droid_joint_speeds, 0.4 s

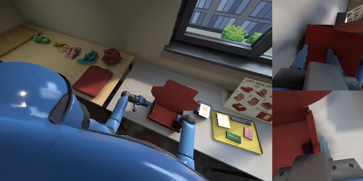R joints -4 -3 91 1 -71 3, 473 -189 784, 28 3 -96, 1 -100 -2, 16. L joints 9 -2 85 58 -78 -11, 465 88 853, 26 -80 -54, 0 -56 83, 52. Torso joints 750. Base. Camera 90 29 1661, 48 23 -85, 43 -90 0

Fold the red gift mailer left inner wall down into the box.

[0.00, 0.00, 0.00, 0.00, 0.00, 0.00, 1.00, 0.00, 0.00, 0.00, 0.00, 0.00, 0.00, 0.43, 0.000, 0.000, 0.000, 0.000]
